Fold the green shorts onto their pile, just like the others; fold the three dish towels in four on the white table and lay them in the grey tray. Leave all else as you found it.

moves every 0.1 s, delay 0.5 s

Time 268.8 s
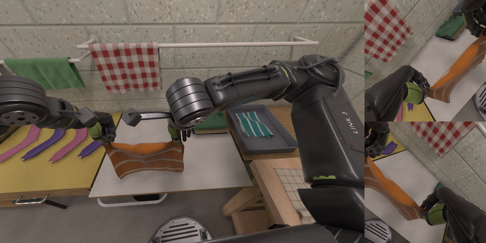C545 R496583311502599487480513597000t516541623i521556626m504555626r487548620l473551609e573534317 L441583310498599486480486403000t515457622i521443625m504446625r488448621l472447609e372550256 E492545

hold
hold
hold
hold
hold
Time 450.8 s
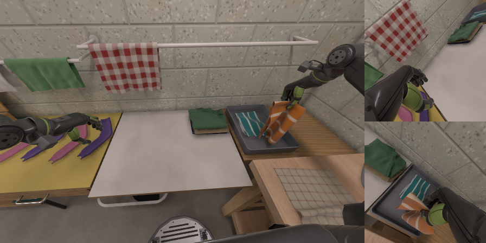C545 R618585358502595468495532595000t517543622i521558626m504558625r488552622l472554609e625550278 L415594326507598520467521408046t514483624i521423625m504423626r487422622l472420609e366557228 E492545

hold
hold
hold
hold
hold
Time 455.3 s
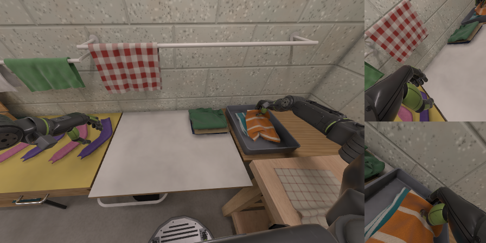C545 R618628394499599514494486599000t517543622i521558626m504558625r488552622l472554609e616566290 L415594326507598520467521408046t514483624i521423625m504423626r487422622l472420609e366557228 E492545

hold
hold
hold
R499492495
R498485489501500500500
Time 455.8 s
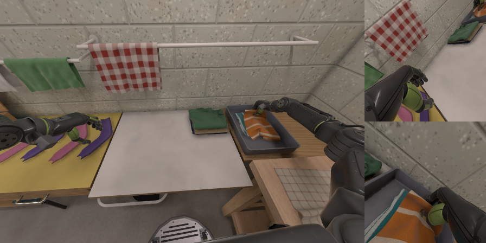C545 R617631397499599517494483598000t517543622i521558626m504558625r488552622l472554609e613569293 L415594326507598520467521408046t514483624i521423625m504423626r487422622l472420609e366556227 E492545

R499481485
R499480484501500500500
R498478483501500500500
R498477483
R498476482501500500500
R498474482
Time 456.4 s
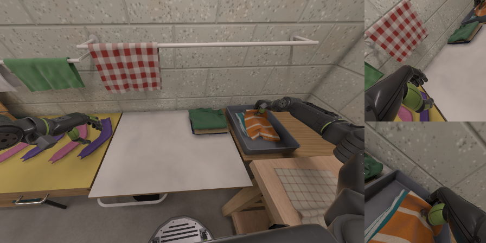C545 R617627395499598518494482598000t517543622i521558626m504558625r488552622l472554609e616567290 L415594326507598520467521408046t514483624i521423625m504423626r487422622l472420609e366556227 E492545

R498472481501500501500
R498472480502500501500
R498471480
R498469481502500500500
R498468482502500500500
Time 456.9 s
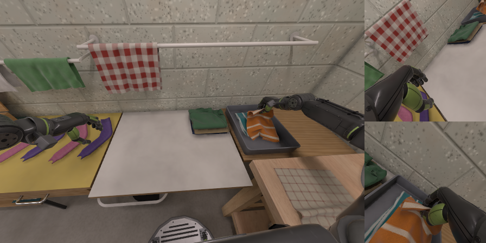C545 R616617387500598520495480598000t517543622i521558626m504558625r488552622l472554609e623561280 L415594326507598520467521408046t514483624i521423625m504423626r487422622l472420609e366557228 E492545

R497467482502500501500
R497467481502500501500
R498468480503500500500
R498470479503499500500
R497472478503499501500
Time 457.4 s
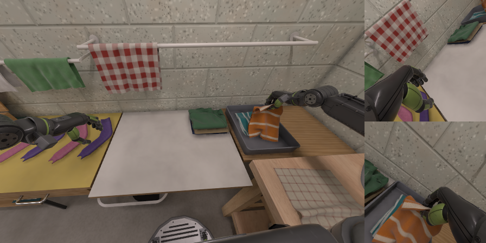C545 R615601377499597523495477597000t517543622i521558626m504558625r488552622l472554609e629556268 L415594326507598520467521408046t514483624i521423625m504423626r487422622l472420609e366557228 E492545

R497475476502500501500
R497477474502500500500
R497479472503500500500
R497482470503500500500e502501472
R498486469502500501500e501503472
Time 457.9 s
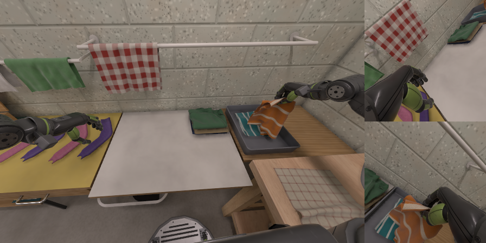C545 R614584367499596528495472596000t517543622i521558626m504558625r488552622l472554609e632553258 L415594326507598520467521408046t514483624i521423625m504423626r487422622l472420609e366557228 E492545

R499490470502500501500
R499495472502500500500
R499499473502499500500
R499499474
R500499475501500500500
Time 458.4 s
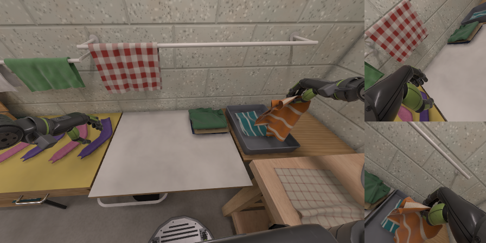C545 R613574354499594533495467594000t517543622i521558626m504558625r488552622l472554609e633551244 L415594326507598520467521408046t514483624i521423625m504423626r487422622l472420609e366557228 E492545

R500499477501500500500
R500499479501500501500
R500499488
R500499496500500500500
hold
